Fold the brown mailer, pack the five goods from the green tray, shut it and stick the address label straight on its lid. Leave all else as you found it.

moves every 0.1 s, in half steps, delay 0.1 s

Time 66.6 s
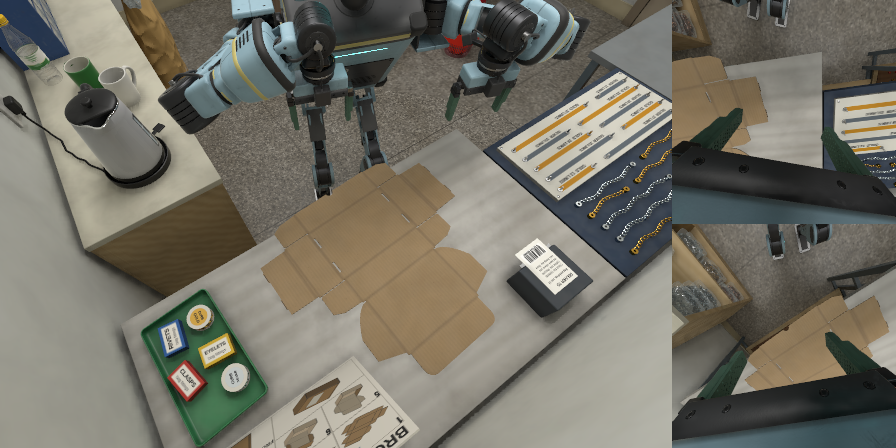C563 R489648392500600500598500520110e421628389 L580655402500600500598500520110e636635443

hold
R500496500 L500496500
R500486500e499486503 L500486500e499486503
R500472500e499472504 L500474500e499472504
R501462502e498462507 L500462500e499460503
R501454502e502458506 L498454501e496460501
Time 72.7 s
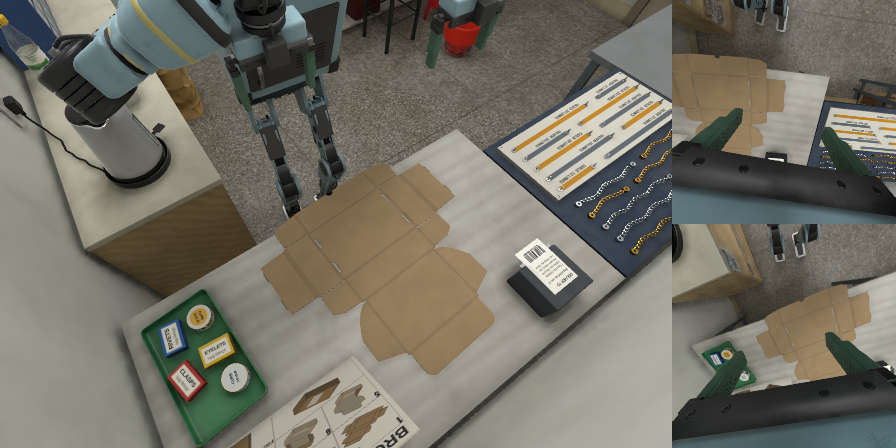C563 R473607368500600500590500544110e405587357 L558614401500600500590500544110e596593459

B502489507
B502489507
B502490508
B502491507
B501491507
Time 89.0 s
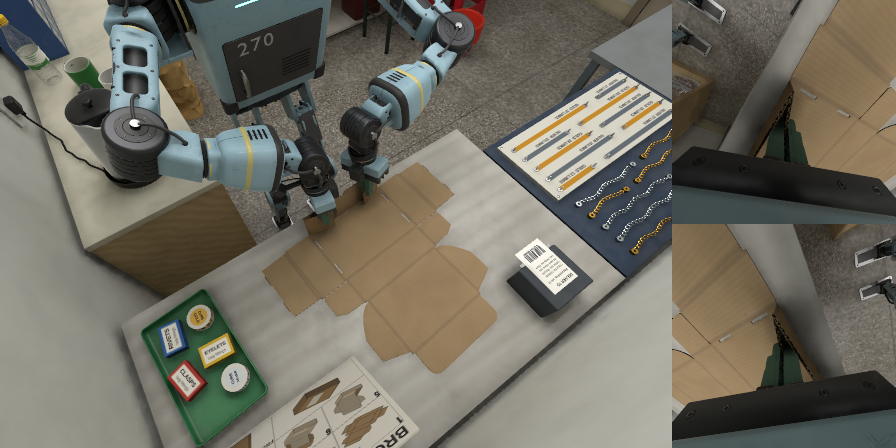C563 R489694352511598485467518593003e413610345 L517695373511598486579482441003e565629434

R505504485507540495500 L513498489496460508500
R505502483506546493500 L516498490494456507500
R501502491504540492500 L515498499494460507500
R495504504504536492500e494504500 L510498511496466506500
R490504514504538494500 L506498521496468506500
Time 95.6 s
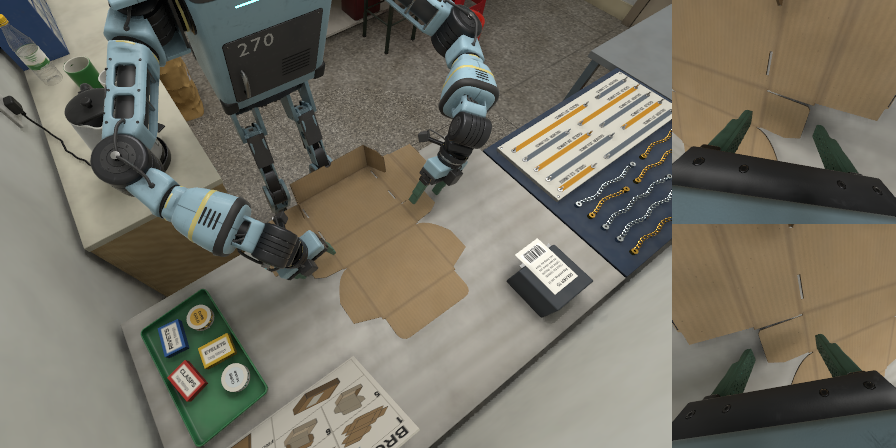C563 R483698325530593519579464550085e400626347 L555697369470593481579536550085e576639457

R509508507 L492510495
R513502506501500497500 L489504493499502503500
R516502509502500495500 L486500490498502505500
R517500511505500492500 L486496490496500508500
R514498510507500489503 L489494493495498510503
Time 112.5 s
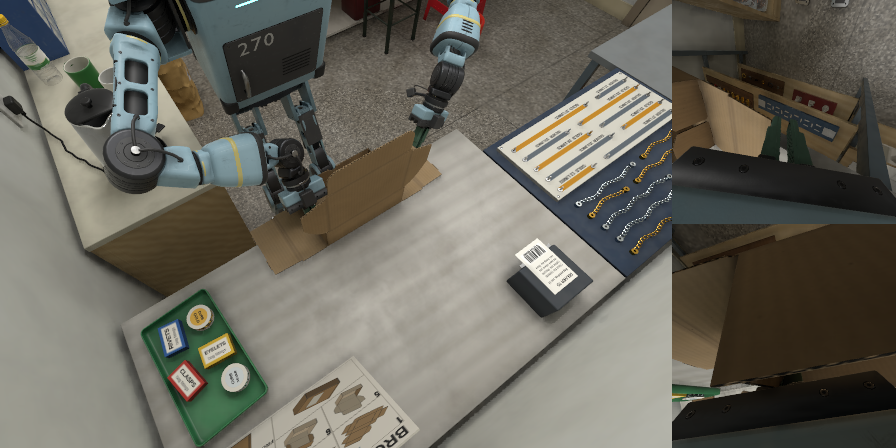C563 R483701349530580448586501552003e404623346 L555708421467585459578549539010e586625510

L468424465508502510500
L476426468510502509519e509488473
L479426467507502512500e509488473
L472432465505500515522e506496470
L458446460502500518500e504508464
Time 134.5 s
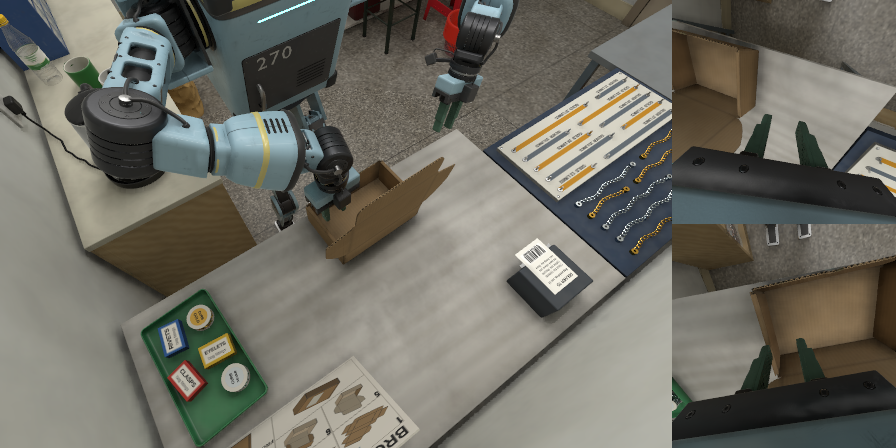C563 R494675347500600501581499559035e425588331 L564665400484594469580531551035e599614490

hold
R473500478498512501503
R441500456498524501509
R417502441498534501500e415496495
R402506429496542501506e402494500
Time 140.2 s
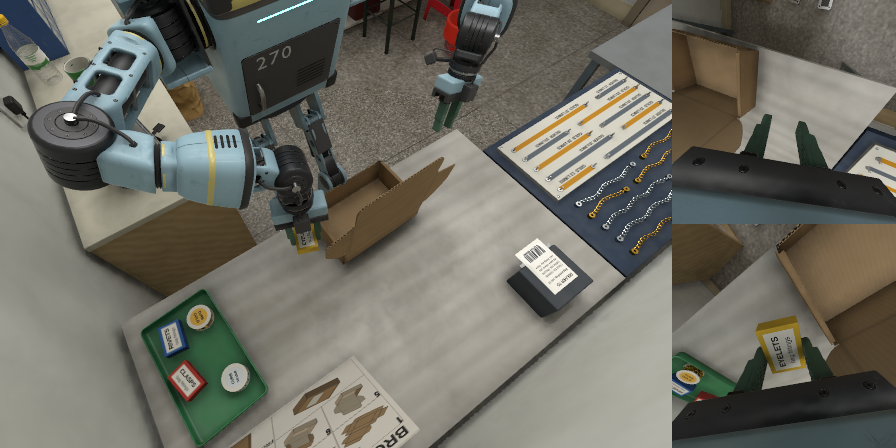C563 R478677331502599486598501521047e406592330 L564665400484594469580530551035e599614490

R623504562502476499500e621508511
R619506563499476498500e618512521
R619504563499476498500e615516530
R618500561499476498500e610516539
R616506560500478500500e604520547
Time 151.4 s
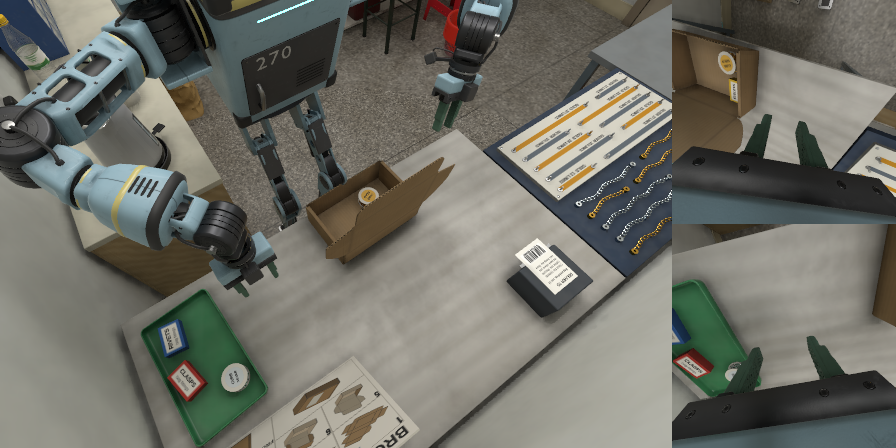C563 R452678302508599489582499557062e380598335 L564665400484594469580531551035e599614490

R439506367e517512494
R441508373498498501504e528516490
R446506388e536518487
R452502403e542518487
R457502411496500501497e550522486
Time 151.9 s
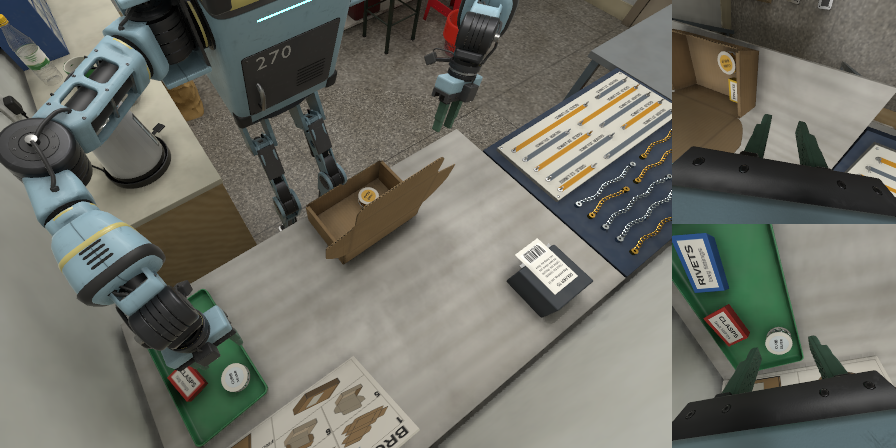C563 R435680268508599490582499558066e385602333 L564665400484594469580530551035e599614490

R463504418492500501500e549524488
R470504424487500500500e549524488
R473502427485500499500e554528491
R473500425477502500500e544522497
R473502425464504500500e509516501
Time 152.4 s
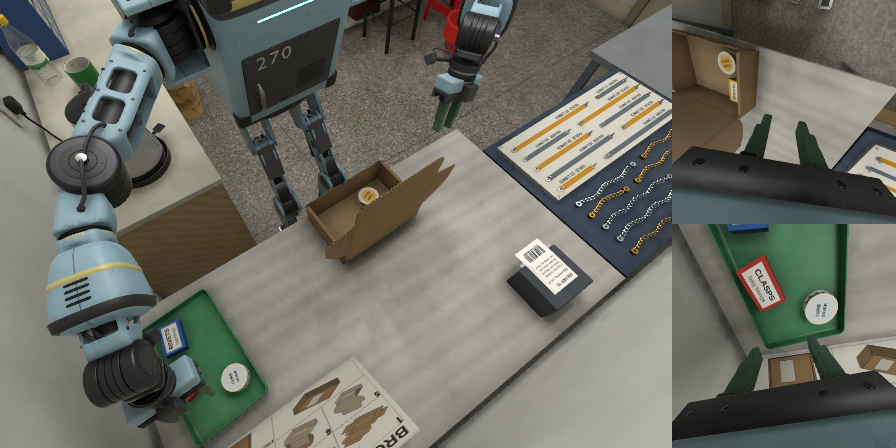C563 R425680246509598480582504557063e399609330 L564664400485594468580531551035e599614490

R483502447468502501500e490508502
R494500479
hold
R504500499
hold
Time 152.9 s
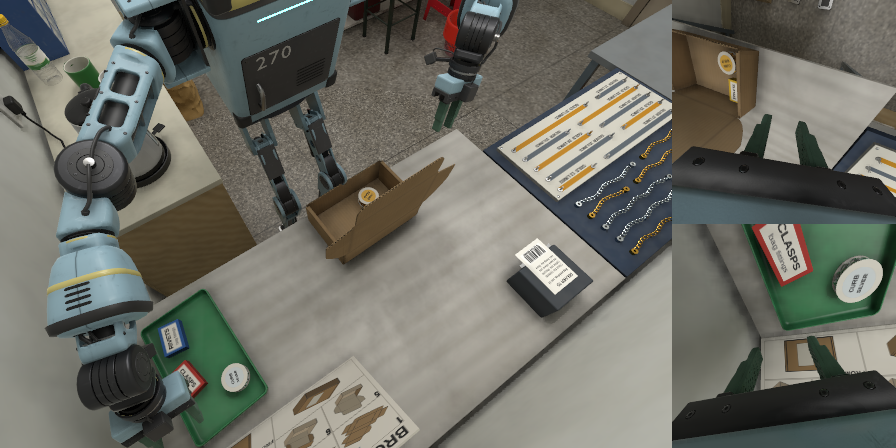C563 R422681237508593464583514554063e400611330 L564665400484594469580531551035e599614490

hold
hold
hold
R493500528507492502500
R485500559518484502500
R476498579522480503500
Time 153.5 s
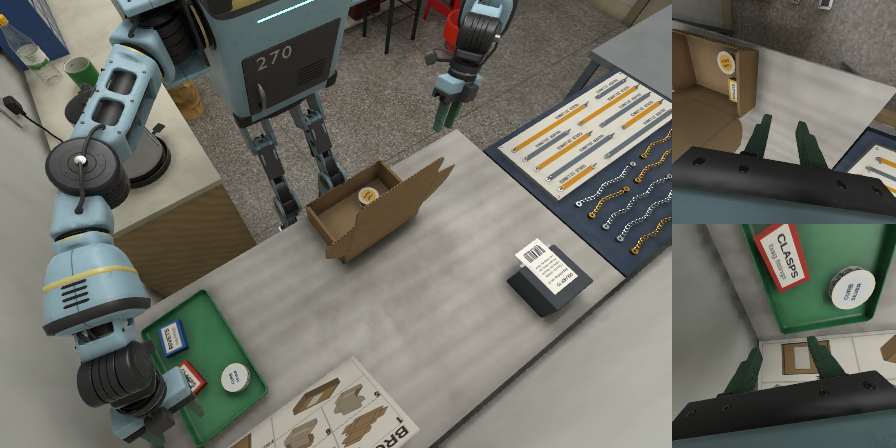C563 R421681241509594468580512558063e398610330 L564665400484594469580531551035e599614490

R477498587524478502500
R480498584524478502500
R483498570522482503500
R490498542513490502500e479488508
R497500514506496500500
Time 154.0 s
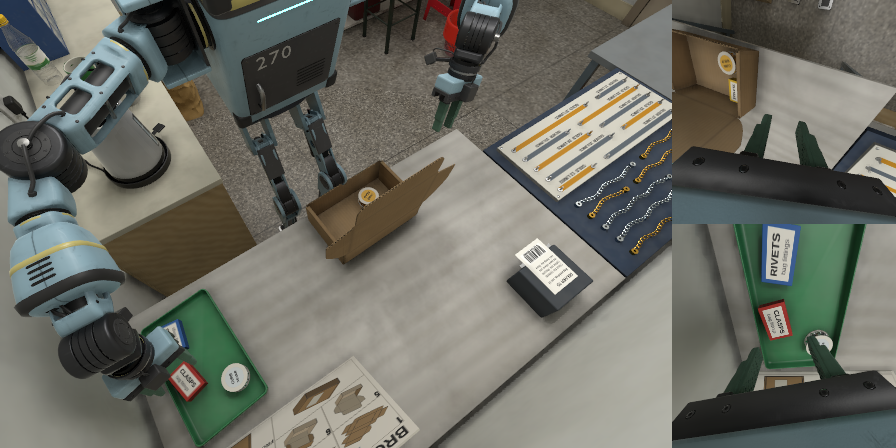C563 R416680262510599489568501573063e380606335 L564665400484594469580531551035e599614490

hold
hold
R492538496505500507496
R485574495509498512495
R490586495510498511500
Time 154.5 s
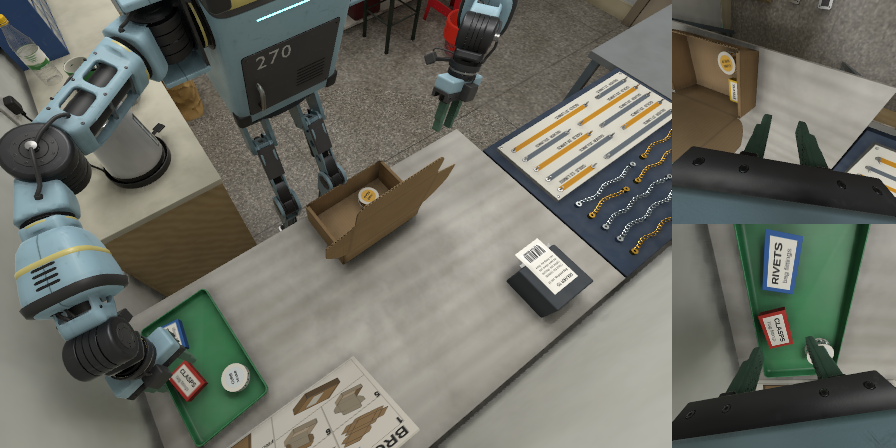C563 R414686262507600493567500574058e382606334 L564665400484594468580531551035e599614490

R494570496507498508500
R502540506
R509510512
R512502515
R511502513
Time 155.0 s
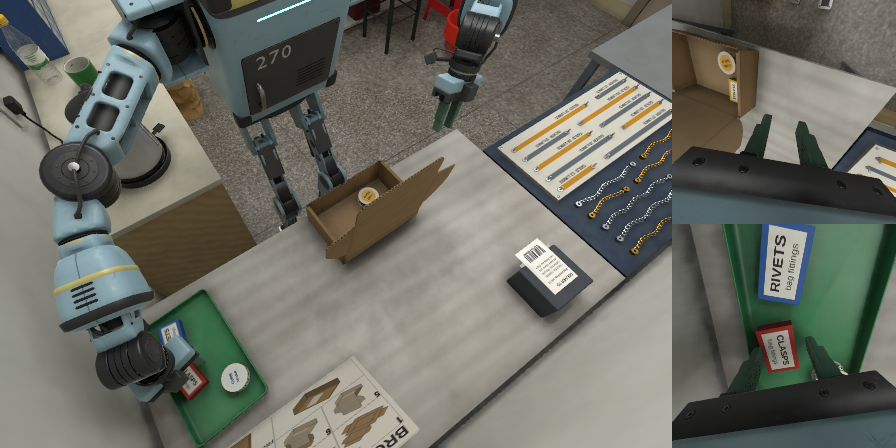C563 R414698263502600497566501575059e391615332 L564665400484594468580531551035e599614490

R507506508499500496500
R501510502495500493500
R498518501492500490500
R497526499491500488478
R498526501495500491500
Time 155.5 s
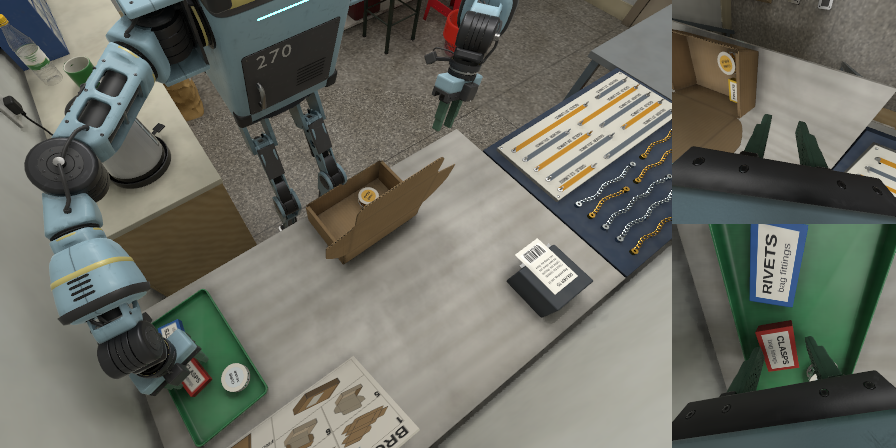C563 R415698264507599491567502575058e386614334 L564665401484594468580531551035e599614490

hold
R505528507
hold
hold
hold
R499504496500500500506
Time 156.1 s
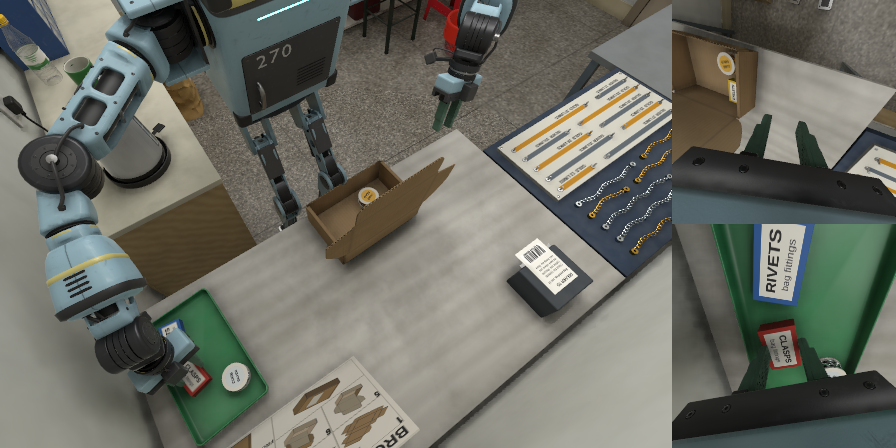C563 R415698263508599488567503574040e383613335 L564665401484594468580531551035e599614490

hold
R499506496501500497514
hold
hold
R499506498500500500486
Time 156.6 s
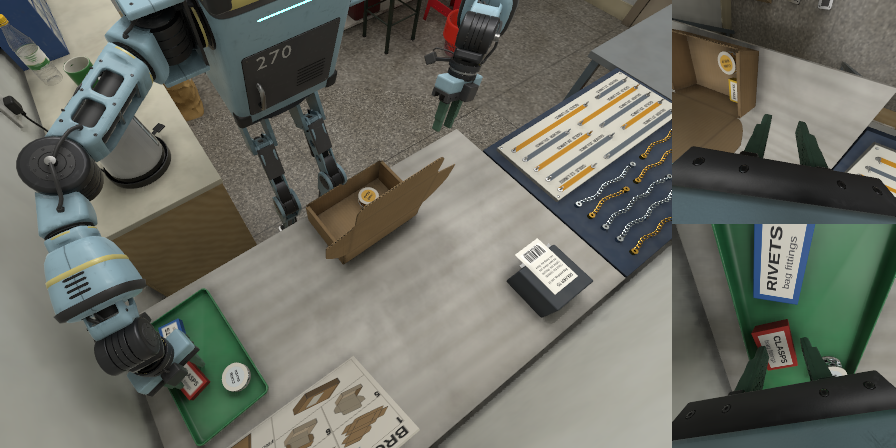C563 R415698263509599488567503574050e383613335 L564665400484594468580531551035e599614490

R499502498
hold
hold
R501502502
R500500500
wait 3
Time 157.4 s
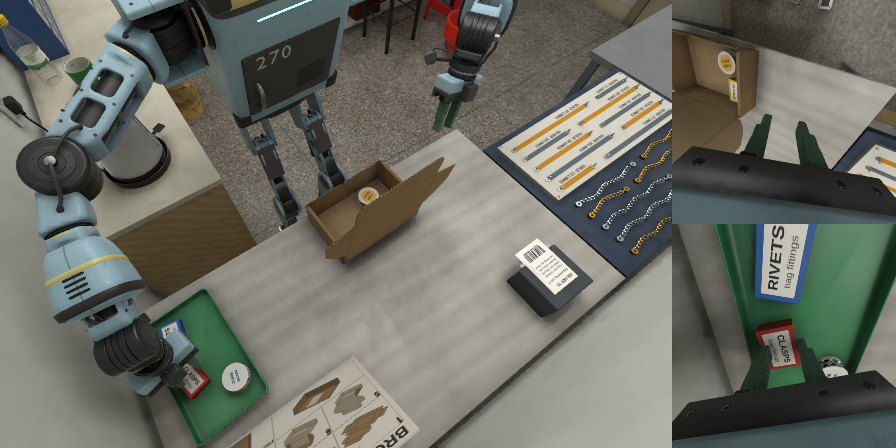C563 R415698262509599488567503574036e383613335 L564665400484594469580531551035e599614490

hold
R501508504502500499521
R502520510503500497500
R500526513505498496500
R494528507
R492528501504500501500
hold
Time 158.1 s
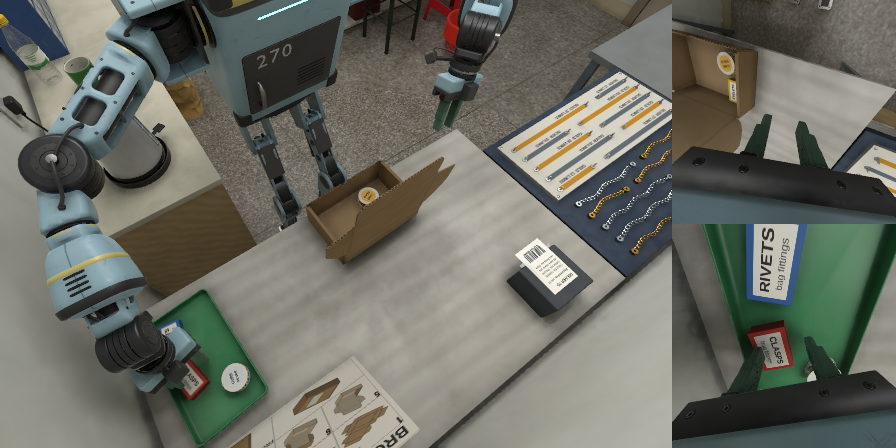C563 R416698264511599488566502575057e382614335 L564665401484594468580531551035e599614490

R491508505506500500505
R492474507508500497500
R498438505507500495503
R501414504505500496500
R502432506503500497500
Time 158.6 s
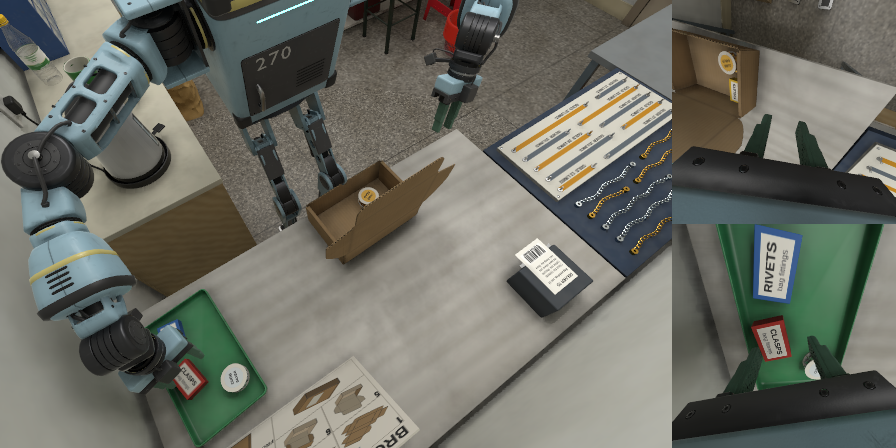C563 R415689265511599492566498575064e379611336 L564665400484594469580530551035e599614490

R501472502
hold
hold
R500500500
R491498512500506500505
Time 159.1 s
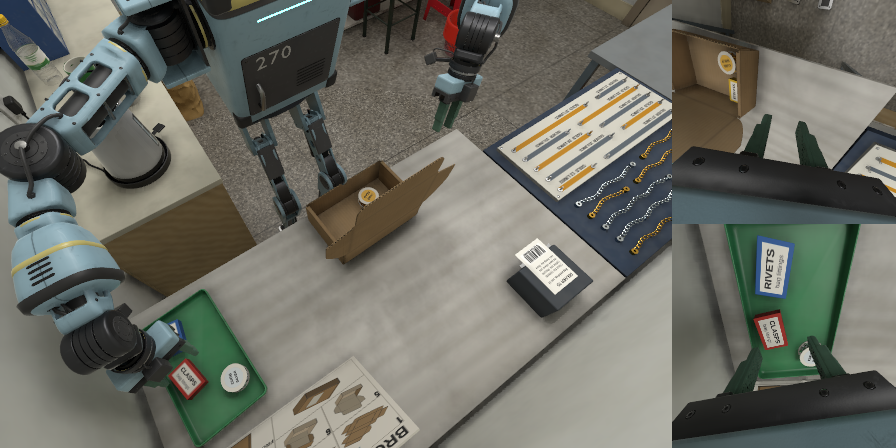C563 R415683265512599493566497575064e377608336 L564665400484594469580530551035e599614490

R475498530500518500500e458484520
R458498549498530501500
R449496563499538503500
R447496564501538502500
R456496554500534500500
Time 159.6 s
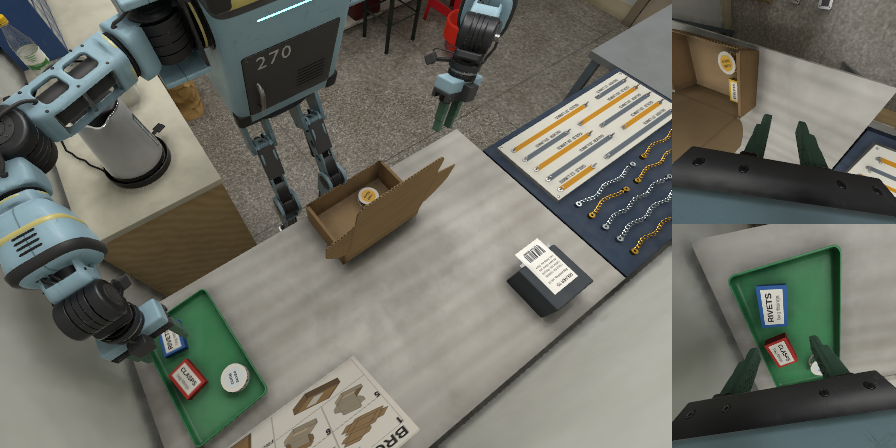C563 R405682277509599489583499556069e364605344 L564665400484594468580531551035e599614490

R471498536500524500500
R487498516
hold
hold
hold
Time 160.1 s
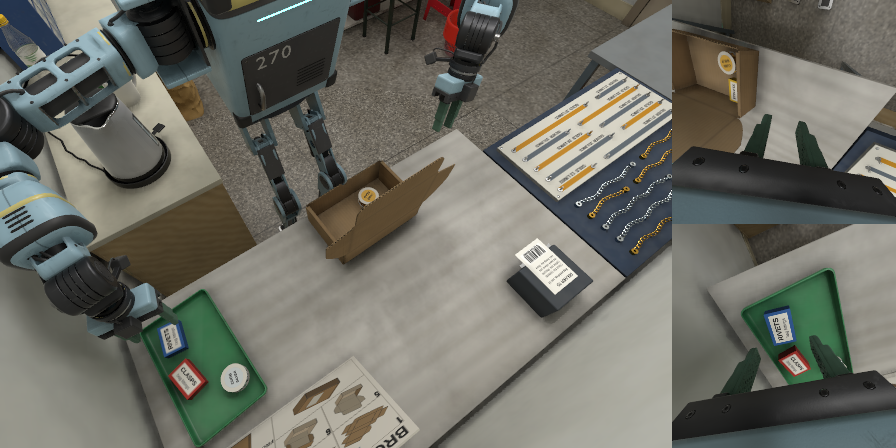C563 R400681283507599488590499544069e355604351 L564665400484594469580531551035e599614490

R500530500500502500497
R499562498500502500494
R497574497501502502500
R497572497
R497562499
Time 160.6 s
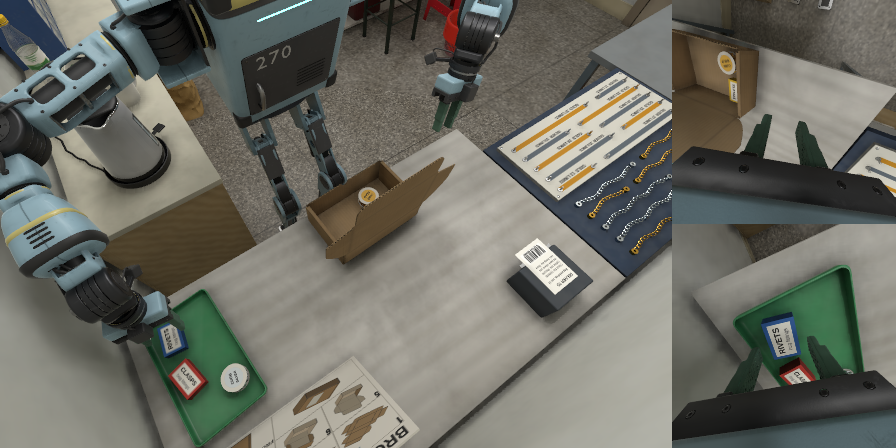C563 R400692283506599488590499543063e358607348 L564665400484594469580530551035e599614490

R498548501e517508487
R500524500
R500506500
hold
R500500500500500500473
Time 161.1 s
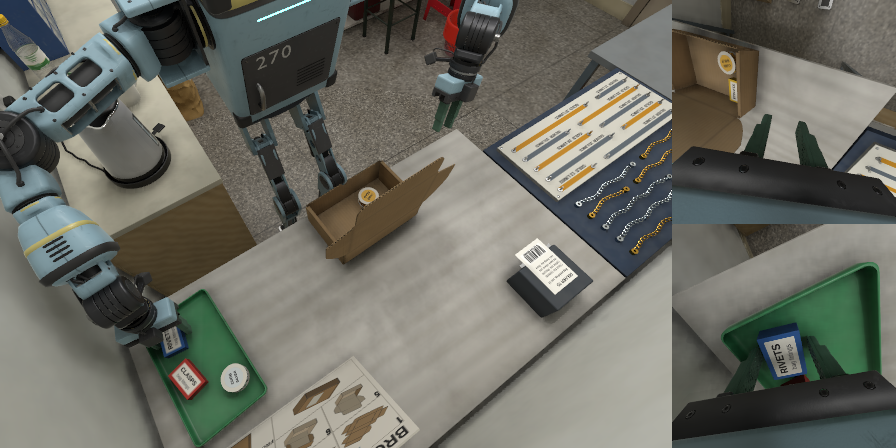C563 R400702283506599488590499543063e361609346 L564665400484594469580531551035e599614490

hold
R500500500
hold
hold
hold
R500464500
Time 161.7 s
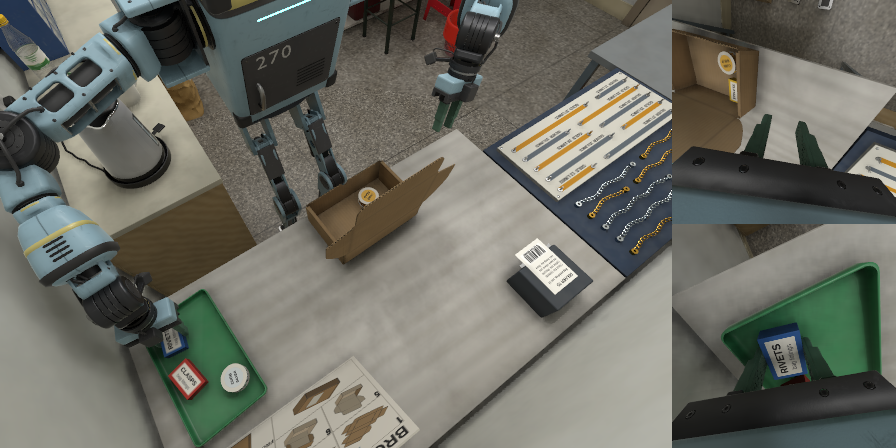C563 R400702283506599488590499543047e361609346 L564665400484594469580531551035e599614490

R505426502
R538412522500498500500
R574422545500496500500
R599450562500494500500
R613476571500494500500e521490482
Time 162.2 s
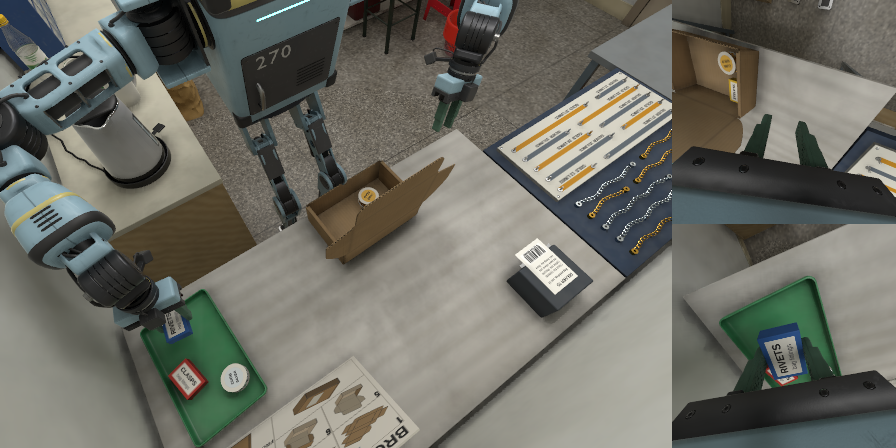C563 R410684289507599488590500544047e357605349 L564665400484594469580531551035e599614490

R619486574502494499500
R619482576502494499500
R615482577500494500500
R618482578500494500500e568490458
R621484575502494499500e585488454
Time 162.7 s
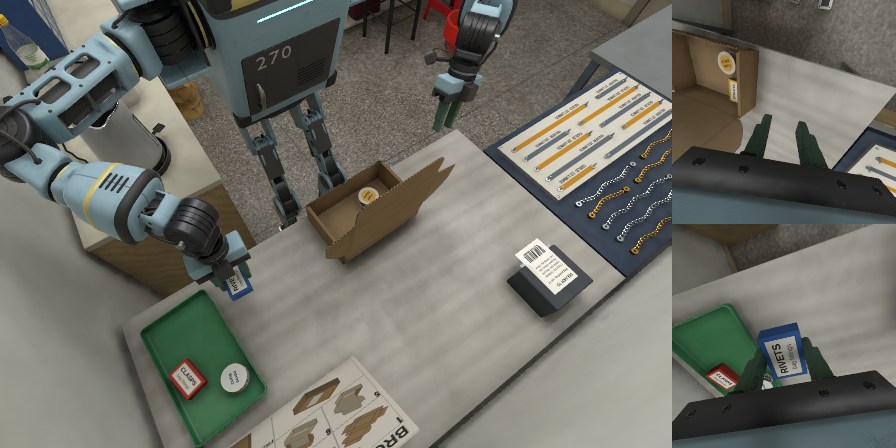C563 R443680310507599488587500549047e367604342 L564665400484594469580530551035e599614490

R623488570502494499500e599492455
R625494569500494500500e609498460
R625494569499496498500e618498467
R622498571502496499500e623502476
R621500569e627506486
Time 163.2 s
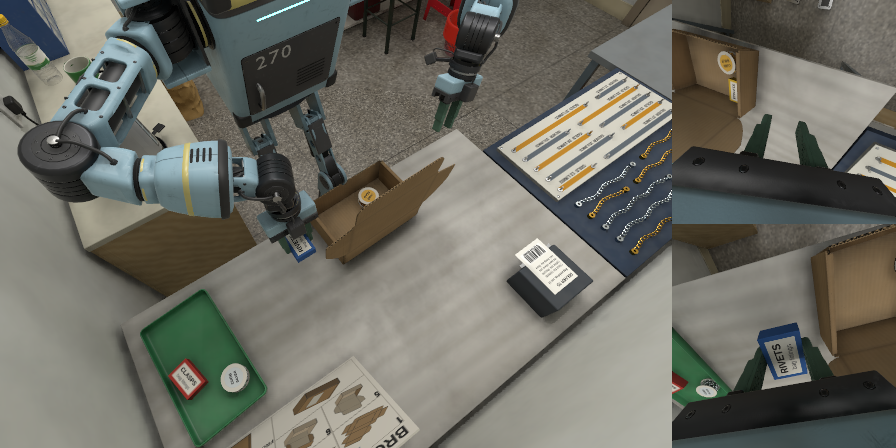C563 R477677330507599489585500553047e395602330 L564665400484594469580530551035e599614490

R623500568499496498500e629506498
R624500565e631508510
R626502565499498498500e632510522
R619514563500498500500e625518533
R581542541e586530530
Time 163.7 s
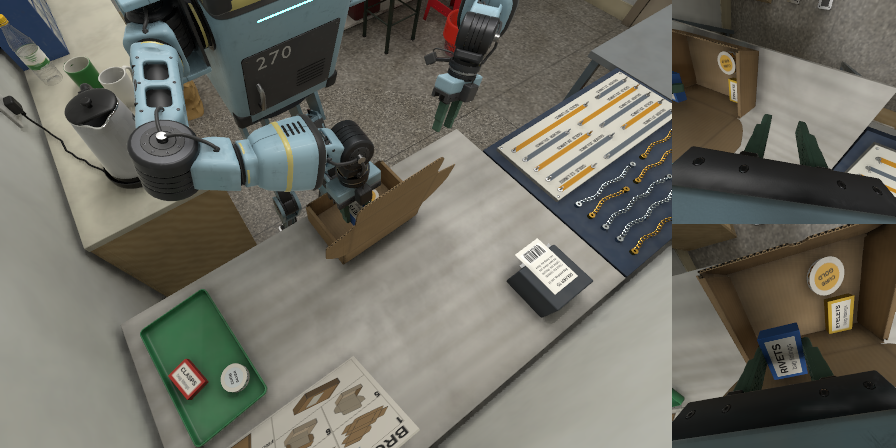C563 R508678347508599489583500555047e432604331 L564665400484594469580530551035e599614490

R538570518499498498500e544544520
R513586502e517550513
R502584495e510546509
R500566494
R499544498
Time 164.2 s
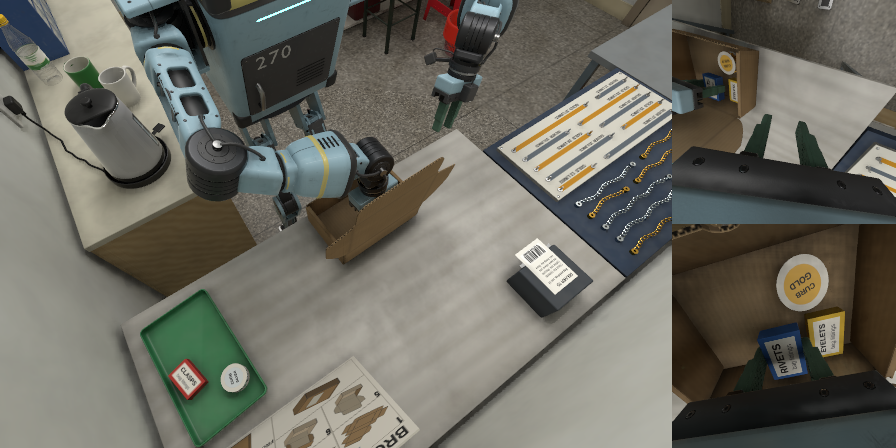C563 R520696353508599489583500556047e446615338 L564665400484594469580530551035e599614490

R500520500
hold
hold
R499496498500500500514
R497486499500500500507
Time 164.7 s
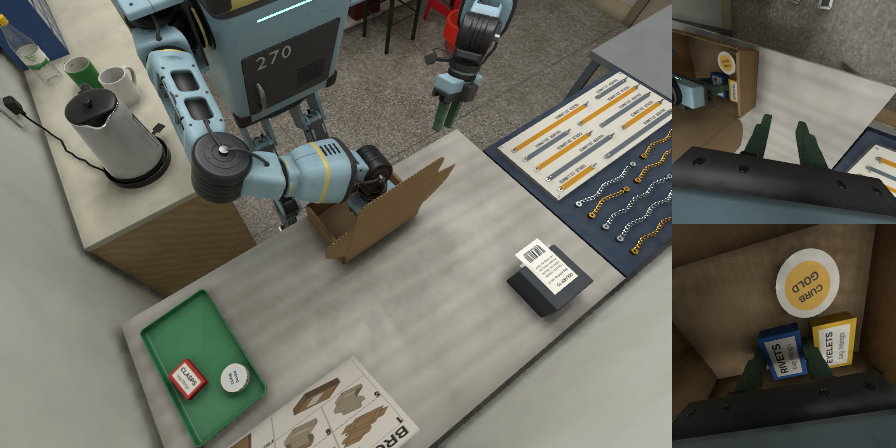C563 R520702353508599489583500556048e447619338 L564665400484594469580531551035e599614490

R496454501
R496422501
R496404501e487442488
R487406498e480440486
R452432479503508501500e448456479
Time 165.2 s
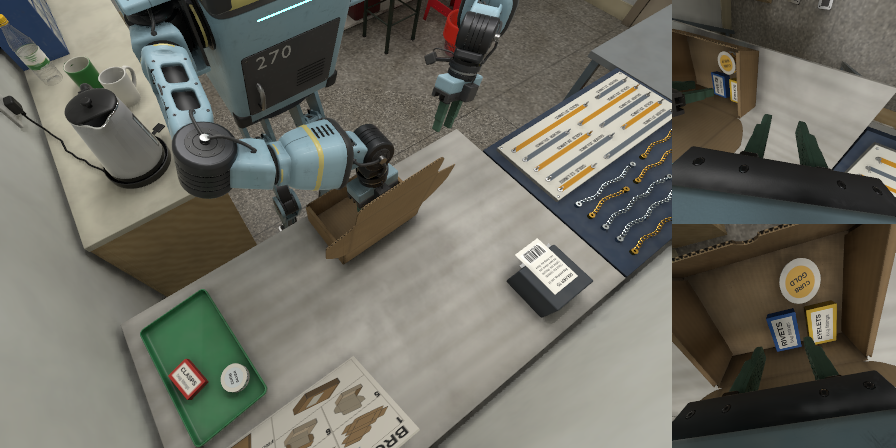C563 R519683353509599489582499557054e444610336 L564665400484594469580531551035e599614490

R411464456501516502505e411472471
R388484443500518500500e387482471
R377498438500520500505e375492478
R376502435501520502500e373496489
R377502432501520502503e373496502
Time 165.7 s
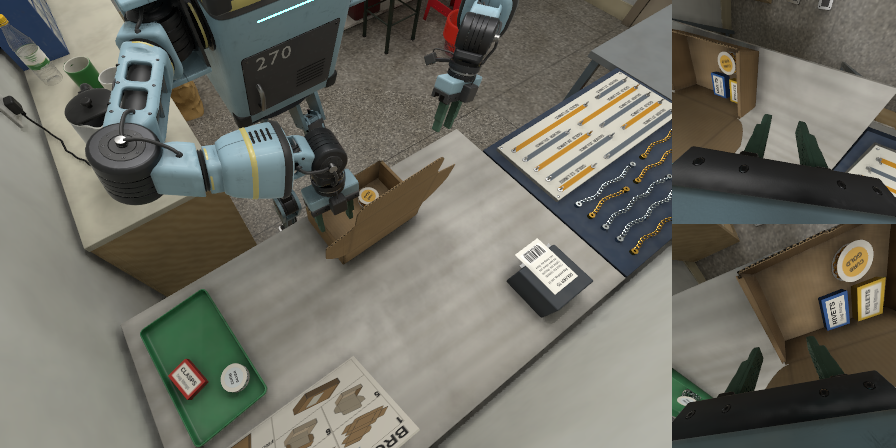C563 R492676339507599488590499543062e419602329 L564665400484594469580531551035e599614490

R378506429500522500500e374498512
R385506425500524500503e388500520
R397506412501528502500e410502522
R412504398501534502500e435502520
R424506385501542502500e462502512
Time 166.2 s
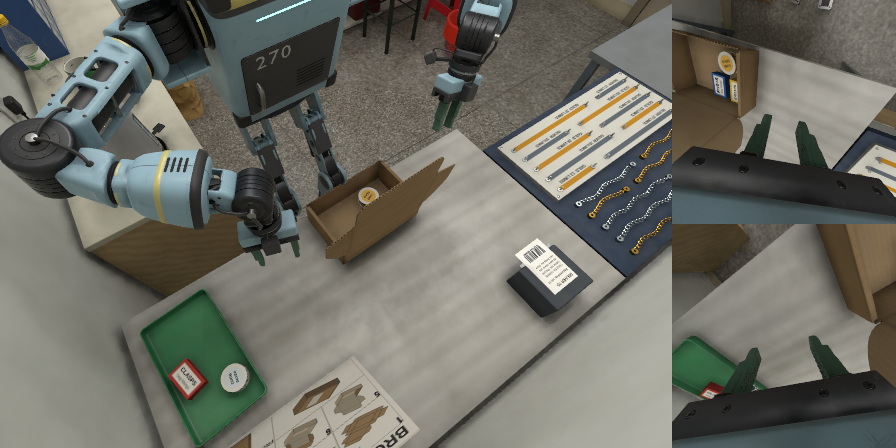C563 R461677317504599487598499520068e387602332 L564664400484594468580531551035e599614490

R438504376498546501505e489504504
R448502370498548501500e511504496
R452508375500548500503e528506490
R453514379500546500500
R457508384498542501500
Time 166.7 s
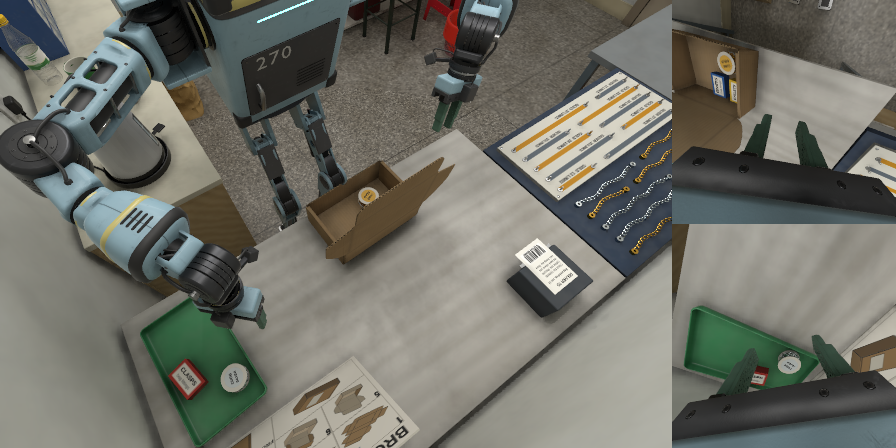C563 R445679283498599488597499476076e385603333 L564665400484594469580531551035e599614490

R464506400499538503500
R469502415498532501500
R483500447498518501500
R496500482498506501504
R504500499
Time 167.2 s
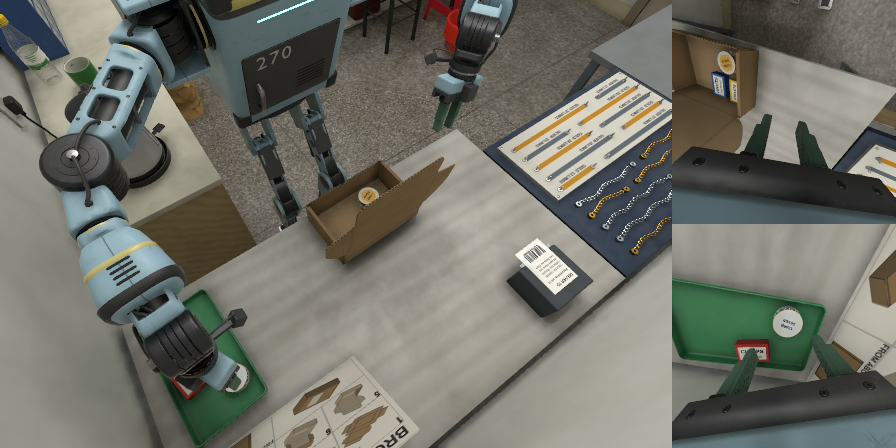C563 R436680261494599489587500450076e398608330 L564665400484594469580530551035e599614490

hold
R502500499500500500497
hold
hold
R506530500498492501496
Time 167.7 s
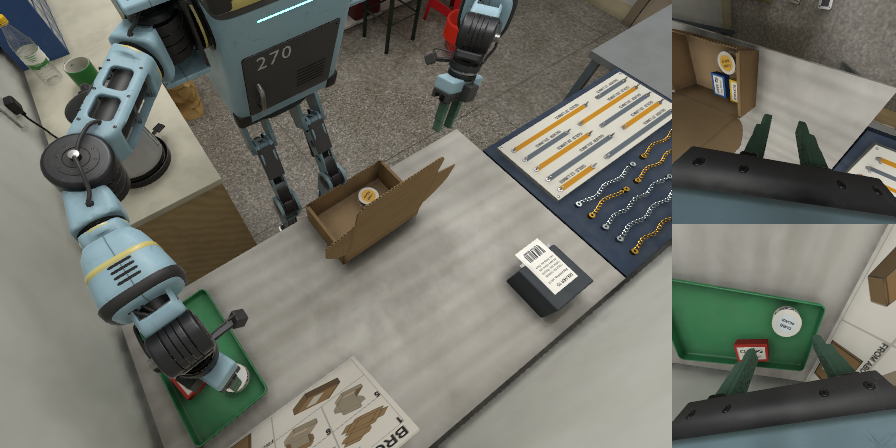C563 R437680261494599488587500450077e399608330 L564665400484594469580531551035e599614490

R512562498498486501493
R512576498500486500500
R510570498500488500500e530534502
R504562501e527528503
R500548500
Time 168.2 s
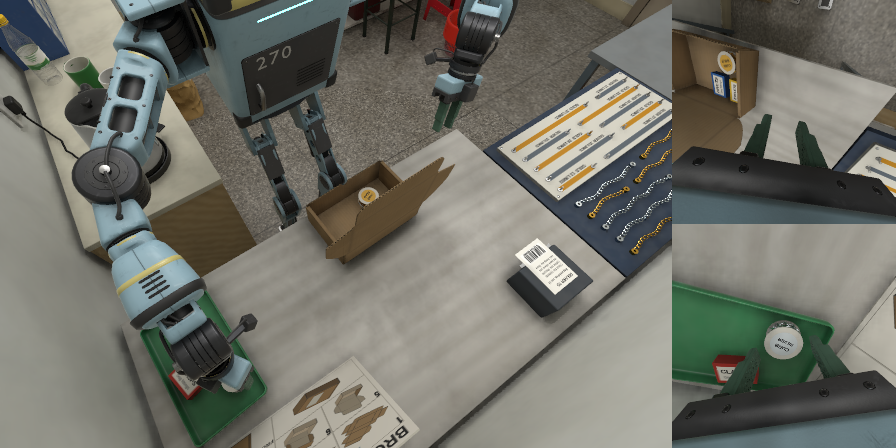C563 R439696260494599487592500460070e404616330 L564665400484594469580530551035e599614490

R498528501
R499508498
hold
R500500500500500500474
hold
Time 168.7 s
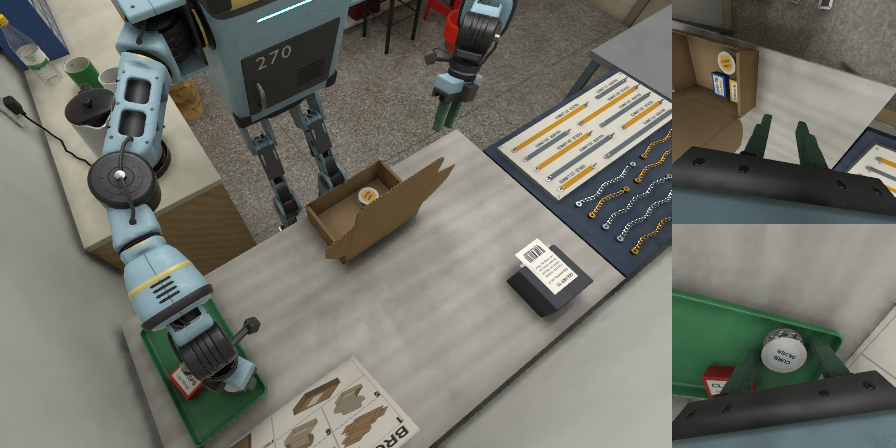C563 R439702260495599487592500460070e407619331 L564665400484594469580531551035e599614490

hold
hold
hold
hold
R503462501
R507428508500496500500
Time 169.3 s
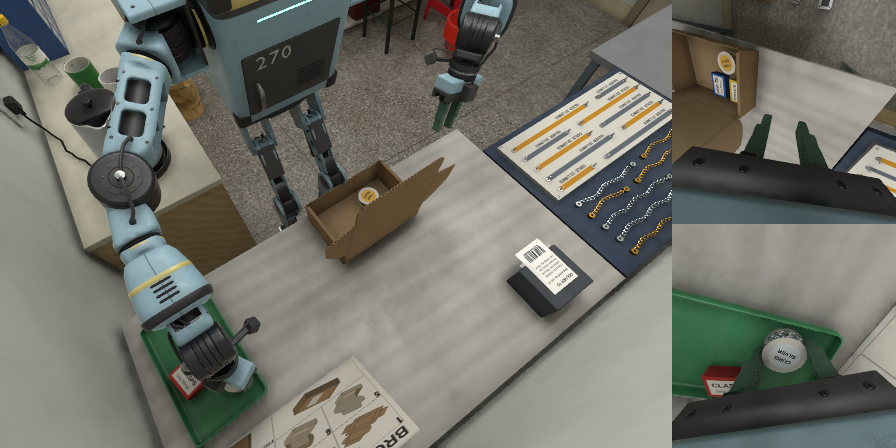C563 R439701261494599487592500460054e407619331 L564665400484594469580531551035e599614490

R514424533500488500500
R522442560500480500500
R530452576500476500500e441458509
R535468596502468499500e448466510
R541480613503462501500e452478513
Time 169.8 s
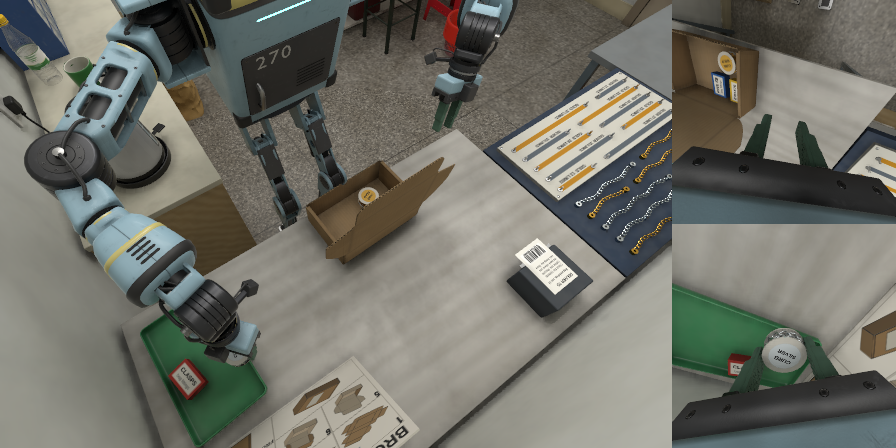C563 R445683274497599485597499476054e393607331 L564665400484594469580531551035e599614490

R544484627503458501500e463486509
R547482634502456499500e471486508
R551484635502456499500e487490505
R558486630502456499500e512492498
R580494620503458501500e548496485
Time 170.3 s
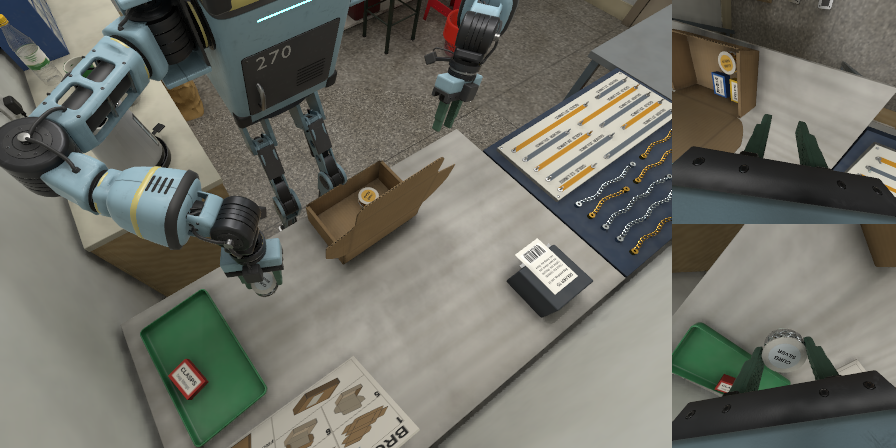C563 R457678310503599485599500516054e383602334 L564664400484594468580531551035e599614490

R600496606503462501500e581500477
R618498589500468500500e609502477
R627498573500472500500e624502484
R630500563502474499500e632504494
R627504556502476499500e627508505
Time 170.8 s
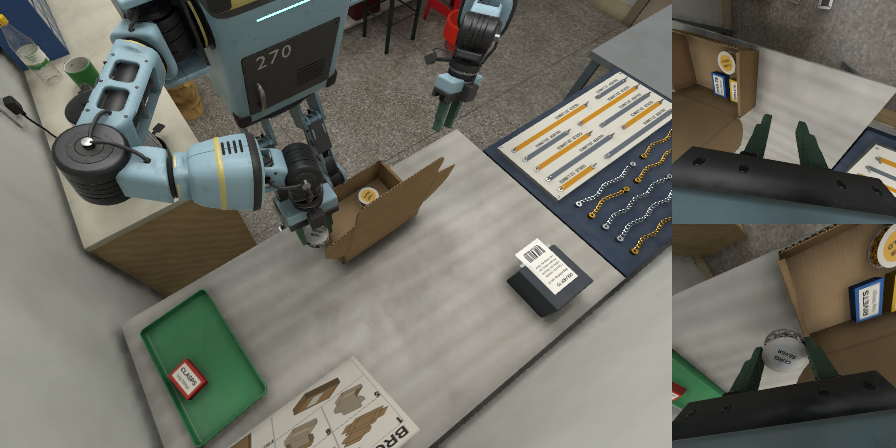C563 R484677333506599487590501544054e407602329 L564665400485594469580530551035e599614490

R593534538499482498500e595524510
R551568518499490498500e555542512
R520588501e529550509
R505588496
R499574498
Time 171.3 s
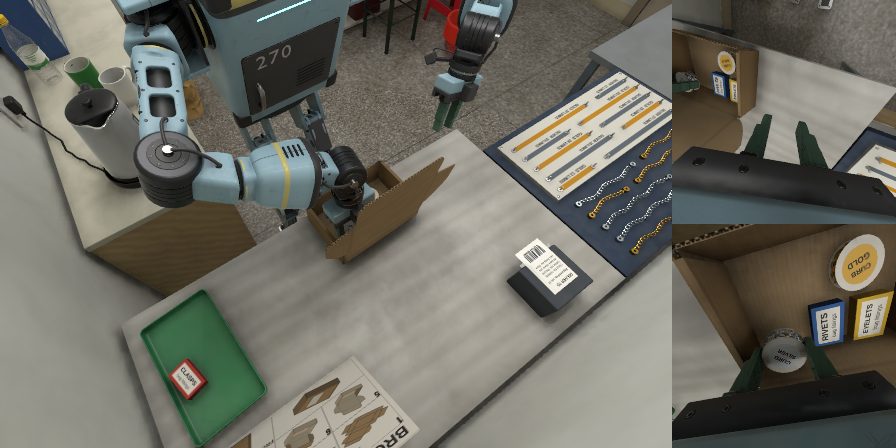C563 R505693342508599489583500556054e430610331 L564665400484594469580530551035e599614490

R499550498
R499526498
hold
hold
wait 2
R498496501500500500514
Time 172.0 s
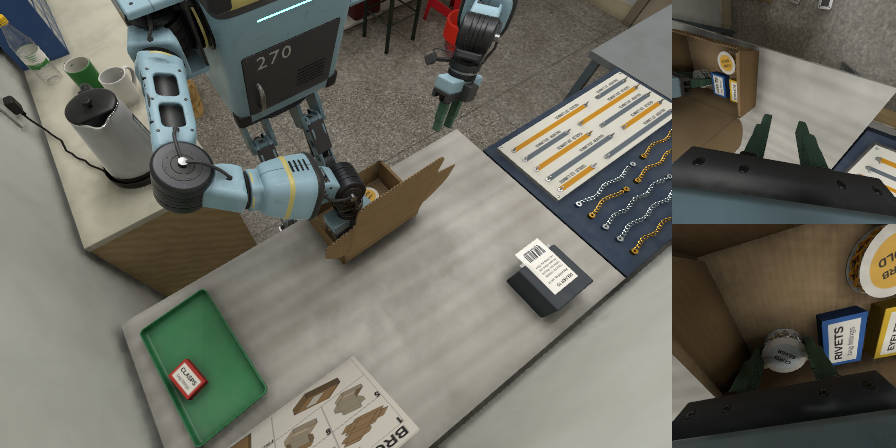C563 R505702342508599489583500556054e432617333 L564665400484594469580531551035e599614490

R498484501500500500507
R501450504
R501420508e493450492
R499402509e491440493
R491402503500500500504e480444492
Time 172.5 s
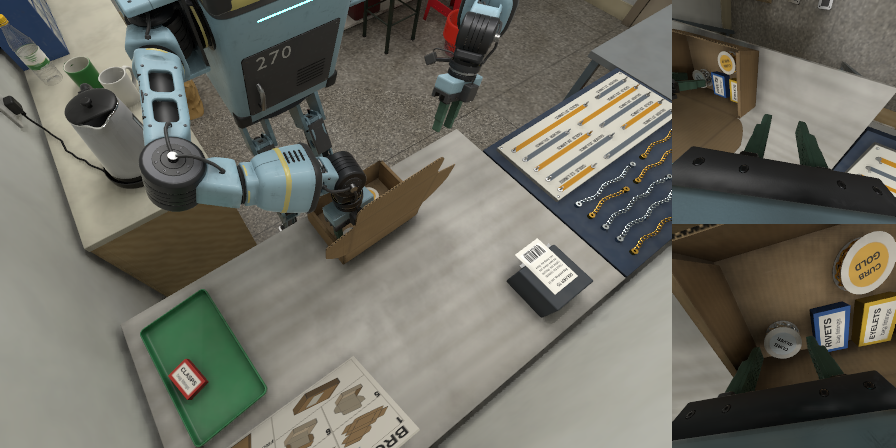C563 R505692343508599488583500556061e430611331 L564665400484594469580531551035e599614490

R450434480e440460488
R404472454497500499504e395478487
R380492440e370490494
R376500435497500499504e366496506
R378502428497500497500e368498518
